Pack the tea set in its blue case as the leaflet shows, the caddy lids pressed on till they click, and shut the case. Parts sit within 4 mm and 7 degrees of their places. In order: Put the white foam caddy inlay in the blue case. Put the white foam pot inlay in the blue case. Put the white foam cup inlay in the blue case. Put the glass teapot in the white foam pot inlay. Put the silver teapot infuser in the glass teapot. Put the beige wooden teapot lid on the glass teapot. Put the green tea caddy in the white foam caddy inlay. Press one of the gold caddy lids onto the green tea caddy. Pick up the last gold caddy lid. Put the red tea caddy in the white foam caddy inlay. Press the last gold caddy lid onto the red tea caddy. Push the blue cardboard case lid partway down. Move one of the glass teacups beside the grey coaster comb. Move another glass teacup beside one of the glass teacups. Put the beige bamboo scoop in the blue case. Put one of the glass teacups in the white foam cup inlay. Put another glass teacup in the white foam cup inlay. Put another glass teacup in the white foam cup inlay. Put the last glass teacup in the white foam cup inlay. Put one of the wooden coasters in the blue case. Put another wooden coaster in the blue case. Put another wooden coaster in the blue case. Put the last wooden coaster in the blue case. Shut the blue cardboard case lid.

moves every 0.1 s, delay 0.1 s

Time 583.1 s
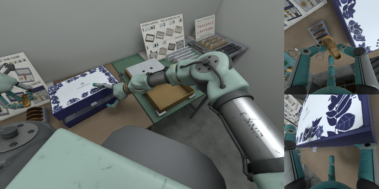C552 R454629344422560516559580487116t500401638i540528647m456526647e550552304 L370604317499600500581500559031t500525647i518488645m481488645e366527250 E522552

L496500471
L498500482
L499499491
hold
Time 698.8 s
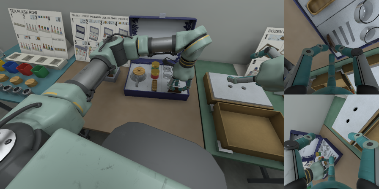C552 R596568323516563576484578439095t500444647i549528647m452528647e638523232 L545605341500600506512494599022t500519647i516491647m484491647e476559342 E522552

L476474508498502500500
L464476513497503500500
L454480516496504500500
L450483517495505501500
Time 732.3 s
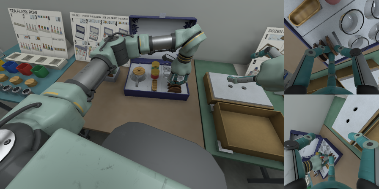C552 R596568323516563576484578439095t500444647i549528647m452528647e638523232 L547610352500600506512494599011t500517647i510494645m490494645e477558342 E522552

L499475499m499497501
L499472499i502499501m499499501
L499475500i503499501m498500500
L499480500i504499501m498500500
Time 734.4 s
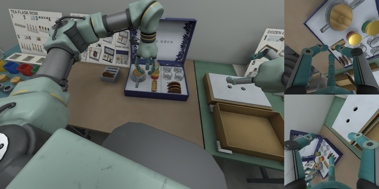C552 R596570323516563576484578439095t500444647i549528647m452528647e638524232 L505592357499600497521503598022t500519647i517491646m484491646e438547344 E522552

L449499523500500500500
L449498522
L448499522
L448500521
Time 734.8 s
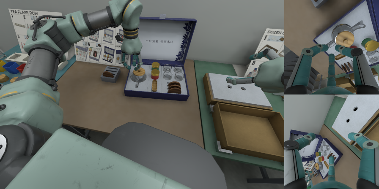C552 R596569323516563576484578439095t500444647i549528647m452528647e639524232 L489593365499600496521504598022t500519647i517491646m484491646e425546340 E522552

L448502520
L448504516
L448507513
L447510510
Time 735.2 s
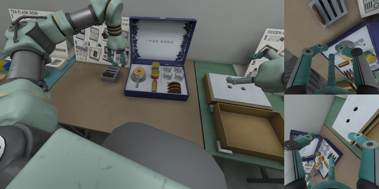C552 R596569323516563576484578439095t500444647i549528647m452528647e639524232 L471593372499600496521504598022t500519647i517491646m484491646e413545336 E522552

L448512509
L456518508
L467524506
L481525503
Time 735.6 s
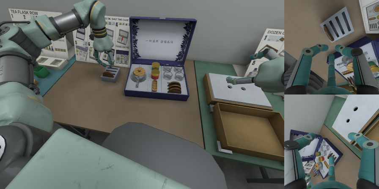C552 R596569323516563576484578439095t500444647i549528647m452528647e639524232 L454598376499600496521504598022t500519647i517491646m484491646e403547330 E522552

L492522500
L498513499
hold
hold
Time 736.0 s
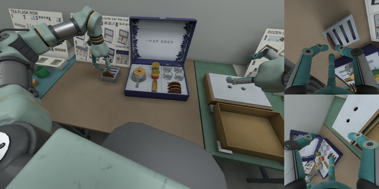C552 R596569323516563576484578439095t500444647i549528647m452528647e639524232 L450606376499600496521504598022t500519647i517491646m484491646e400551328 E522552

hold
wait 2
L501499498
L502499498
hold
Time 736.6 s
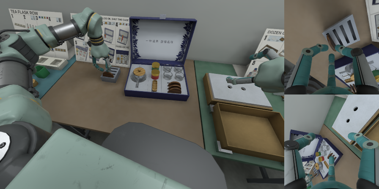C552 R596569323516563576484578439095t500444647i549528647m452528647e639524232 L450606376499600497521504598022t500519647i517491646m484491646e400551328 E522552

hold
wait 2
L501501498
L501503498
L501505497
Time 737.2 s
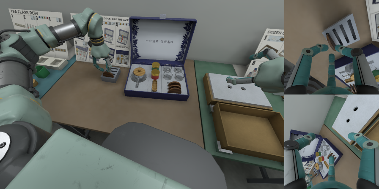C552 R596569323516563576484578439095t500444647i549528647m452528647e639524232 L450606376499600497521504598022t500519647i517491646m484491646e400551328 E522552

L501505498
L501505498
L500506499
L500506498
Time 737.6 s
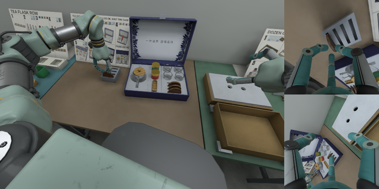C552 R596569323516563576484578439095t500444647i549528647m452528647e639524232 L450609376499600497521504598022t500519647i517491646m484491646e400552328 E522552

L500506498
L500505499
L500504499
L500503499
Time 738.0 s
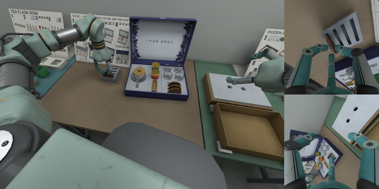C552 R596569323516563576484578439095t500444647i549528647m452528647e639524232 L450611376499600496521504598022t500519647i517491646m484491646e400554328 E522552

L500502499
L500501499
hold
hold
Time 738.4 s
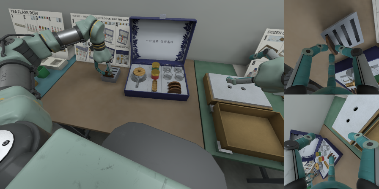C552 R596569323516563576484578439095t500444647i549528647m452528647e639524232 L450612376499600497521504598022t500519647i517491646m484491646e400554328 E522552

hold
Lt500495500i496502500m503502500
hold
Lt500495500m504502500
Lt500495500i496502500m504502500
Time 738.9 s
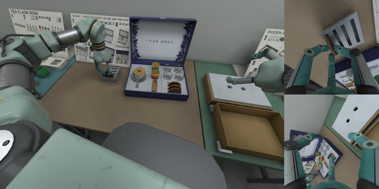C552 R596569323516563576484578439095t500444647i549528647m452528647e639524232 L450613376499600497521504598016t500515647i514492646m486492646e400554328 E522552

Lt500499500i496502500m504502500
Li501500500m504503500
Lt500501499m504503500
Lm505504500
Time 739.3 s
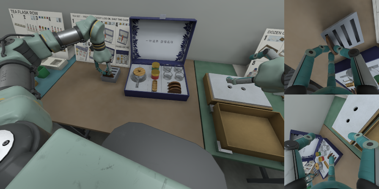C552 R596569323516563576484578439095t500444647i549528647m452528647e639524232 L450613376499600497521504598012t500515647i512492647m490493647e400554328 E522552

Lt500495498i496503498m502502498
Lt500491497i491505497m505504496
Lt500490496i490506496m506505495
Li494505497
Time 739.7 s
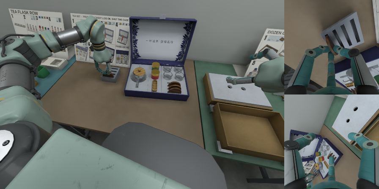C552 R596569323516563576484578439095t500444647i549528647m452528647e639524232 L450613376499600497521504598007t500514647i509493646m493494646e400554328 E522552

Lt500493497i498505498
Lm504507497
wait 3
Li499506498m502507497
hold
L500497499
L500494499
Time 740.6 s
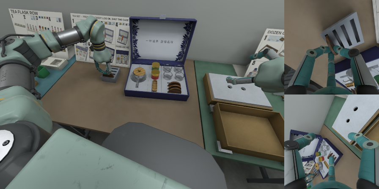C552 R596569323516563576484578439095t500444647i549528647m452528647e639524232 L450613376499600497521504598006t500514647i508494645m493495646e400554328 E522552

L500490499
L500487499
L500484499
L500480499
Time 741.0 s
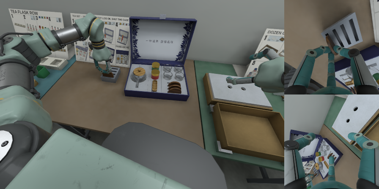C552 R596569323516563576484578439095t500444647i549528647m452528647e639524232 L450610376499600497521504598006t500514647i508495645m493495645e400553328 E522552

L500475498t500492496i500506499m501507498
L500470498
L502462498
L504454497
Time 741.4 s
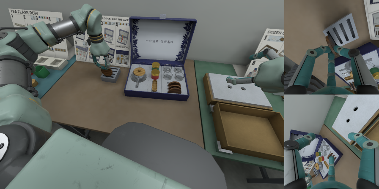C552 R596569323516563576484578439095t500444647i549528647m452528647e639524232 L450602376499600497521503598006t500515647i508495645m493495645e400550328 E522552

L515456494501499500500
L529464490502498500500
L542476486503497499500
L549485484504496499500
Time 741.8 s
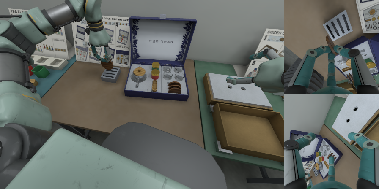C552 R596569323516563576484578439095t500444647i549528647m452528647e639524232 L456589374499600498520502598006t500515647i508495645m493495645e403543330 E522552

L551490483504496499500
L552493483504496499500
L553493483504496499500
L553494483504496499500
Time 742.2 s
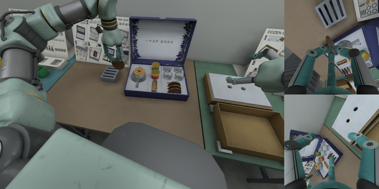C552 R596569323516563576484578439095t500444647i549528647m452528647e639524232 L473585369500600503515497599006t500515647i508495645m493495645e411542334 E522552

L553494485
L554496487502498499500
L554497490
L555498493
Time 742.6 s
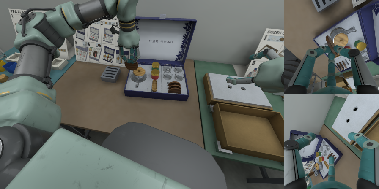C552 R596569323516563576484578439095t500444647i549528647m452528647e639524232 L491584364501600506512494599006t500515647i508495645m493495645e423541340 E522552

L554498494
L554498495t499490496i500505499m501506498
L554499494
L554498495
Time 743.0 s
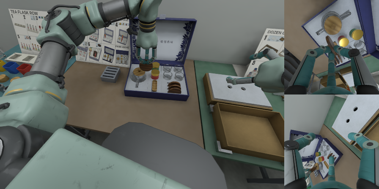C552 R596569323516563576484578439095t500444647i549528647m452528647e638524232 L510584363501600506512494599006t500515647i508495646m493495645e440541343 E522552

L554498494
L554499494e556501499
L553502493
L553505493
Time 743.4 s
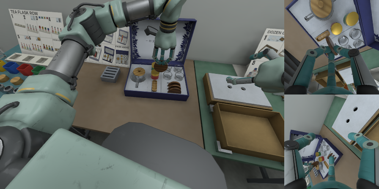C552 R596570323516563576484578439095t500444647i549528647m452528647e638524232 L528584361501600506512494599006t500514647i508495646m493495645e458540344 E522552

L549514492
L542525491
L529534491
L517538494
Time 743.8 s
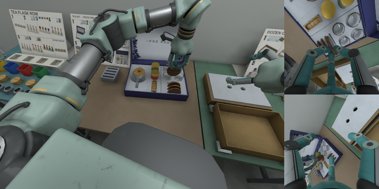C552 R596570323516563576484578439095t500444647i549528647m452528647e638524232 L544590359501600506512494599006t500514647i508495646m493495645e474542342 E522552

L507534497
L501527499
L499517499
hold
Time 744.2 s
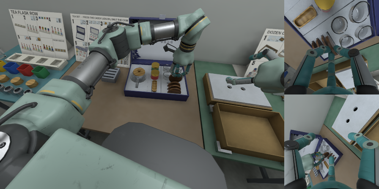C552 R596570323516563576484578439095t500444647i549528647m452528647e638524232 L548601358501600506512494599006t500514647i508495646m493495645e478550341 E522552

L499502499
hold
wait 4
L497498500
hold
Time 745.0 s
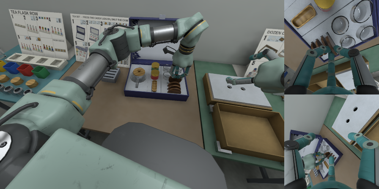C552 R596570323516563576484578439095t500444647i549528647m452528647e638524232 L548603358501600506512494599006t500514647i508495646m493495645e478552342 E522552

hold
L498499499
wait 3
L499499499501499500500
L498500499502499500500
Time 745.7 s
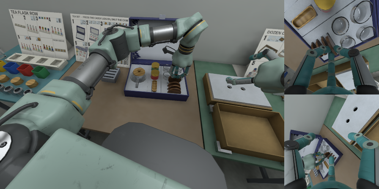C552 R596570323516563576484578439095t500444647i549528647m452528647e638524232 L547603358501600506512494599006t500514647i508495646m493495645e477552342 E522552

L498501499
L498502500
L499503500
L499505499
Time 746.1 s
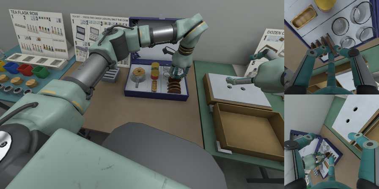C552 R596570323516563576484578439095t500444647i549528647m452528647e638524232 L547604358501600508511492599006t500514647i508495646m493495645e477553342 E522552

L499506499
L499506499e502510499
L498506499
L498506499
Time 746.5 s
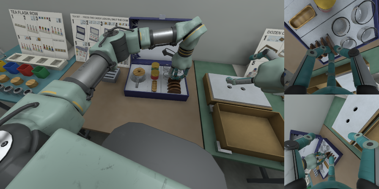C552 R596570323516563576484578439095t500444647i549528647m452528647e638524232 L547606358501600508511492599006t500514647i508495646m493495645e477554342 E522552

L498506499
L499506499
L499506499
L499506499
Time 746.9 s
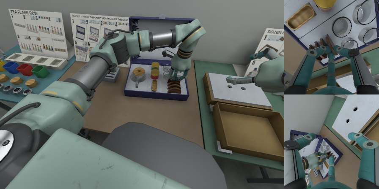C552 R596569323516563576484578439095t500444647i549528647m452528647e638524232 L547608358501600508511492599006t500514647i508495646m493495645e477556342 E522552

L499506499
L499505499
L499505499
L498504499
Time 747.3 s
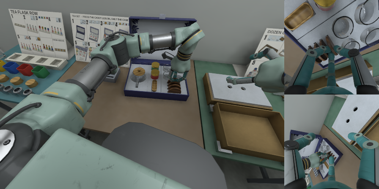C552 R596569323516563576484578439095t500444647i549528647m452528647e638524232 L547610358501600508511492599006t500514647i508495646m493495645e477558342 E522552

L498504499
L498498499t500492496i495503497m505503497
hold
hold
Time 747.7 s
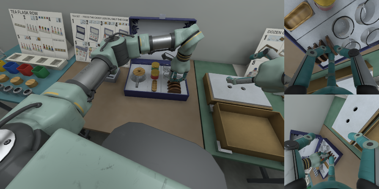C552 R596569323516563576484578439095t500444647i549528647m452528647e638524232 L547611358501600508511492599006t500515647i508495645m493495645e477558342 E522552

hold
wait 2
Lt500495498i498502498m503503498
L499498499t500499500i500501500m501500500
L499498500t500501500i501499500m499499500
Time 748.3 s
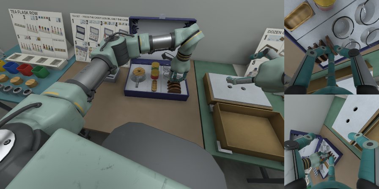C552 R596569323516563576484578439095t500444647i549528647m452528647e638524232 L547611358501600508511492599006t500515647i507495645m493495645e477558341 E522552

Lt500502499i502499500m498498500
Lt500503499i503498500m497498500
hold
Lm497498500
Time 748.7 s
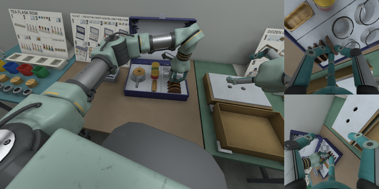C552 R596569323516563576484578439095t500444647i549528647m452528647e638524232 L547611358501600508511492599011t500518647i510493645m492494645e477558342 E522552

Lt500499500
hold
Lm498499501
Li501499500
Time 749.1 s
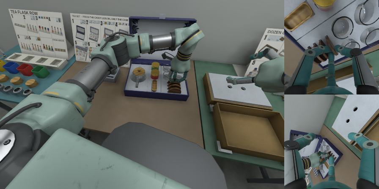C552 R596569323516563576484578439095t500444647i549528647m452528647e638524232 L547611358501600508511492599013t500518647i511493645m489493645e477558342 E522552

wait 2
L498494499
L498488499m500499501
L498481500
L499477500i501500501m499499500
L499474500i502500501m498500500
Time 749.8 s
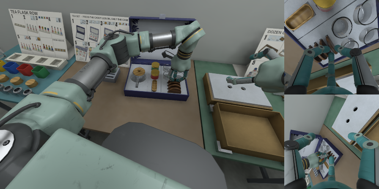C552 R596569323516563576484578439095t500444647i549528647m452528647e638524232 L547608358501600508511492599014t500517647i511492645m489492646e477556342 E522552

L499474500t500499500i502500501
L499475500m498500501
L498478499
L498482499i501499501
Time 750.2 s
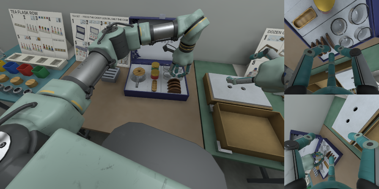C552 R596569323516563576484578439095t500444647i549528647m452528647e638524232 L547600358501600508511492599016t500517647i513492646m487492646e477550342 E522552

L498486499
hold
hold
L499498499
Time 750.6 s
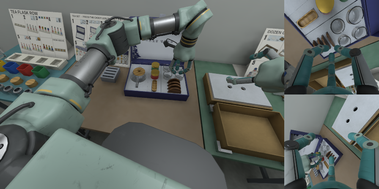C552 R596569323516563576484578439095t500444647i549528647m452528647e638524232 L547595358501600508511492599017t500517647i514492647m486492647e478547342 E522552

hold
hold
R494497508 L491490498
R488495517500499500500 L482482496
R481493528500498500500 L470473496
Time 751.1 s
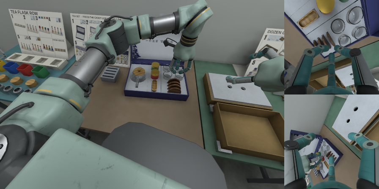C552 R595569325516563576484578439095t500444647i549528647m452528647e638524233 L546593358501600508511492599017t500517647i514491647m486492647e477546342 E522552

R476491536500497500500 L460471497
R474490540500497500500 L451476499
R473489542500497500500e478490542 L446484500
R474489543500497500500 L443491501
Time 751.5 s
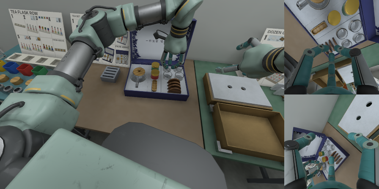C552 R588567337514563576486577438095t500444647i549528647m452528647e633521244 L533585357501600508511491599017t500517647i514491647m486492647e466541343 E522552

R473490543501497500500 L442494502
R474490543501497500500 L442495503e448504499
R474490543501497500500 L442496504
R475489543 L442497503
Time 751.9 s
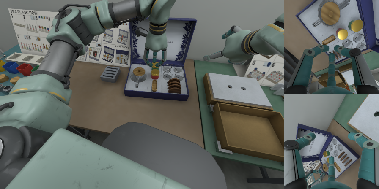C552 R580564352511563577488578438095t500444647i549528647m452528647e626518258 L514583359501600508511491599017t500517647i514491647m486492647e448540344 E522552

R474489542500497500500 L442497503
R474490542500497500500 L443496503
R475490541501497500500 L444496503
R475491542501497500500e467501533 L444497503
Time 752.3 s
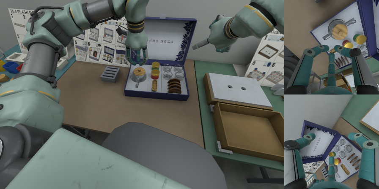C552 R571560366509563577490577437095t500444647i549528647m452528647e617517269 L495582360501600508511492599017t500517647i514491647m486492647e430541341 E522552

R475491542501497500500 L444497503
R475490542501497500500 L443497503
R475490542501497500500 L443497503
R476490541 L443497502
